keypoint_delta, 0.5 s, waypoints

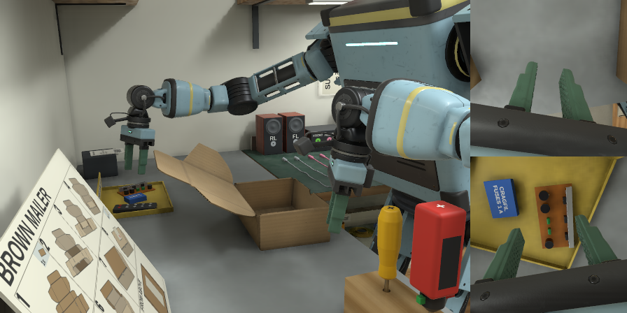R -306 330 1238, -14 98 -11, -71 -2 71, 61. L 168 307 732, -18 98 2, 12 0 99, 27. Base. Camera 1230, -1 24 97, 100 3 0

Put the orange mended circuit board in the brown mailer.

R489518503492498494506502507 L500500500 B500500500
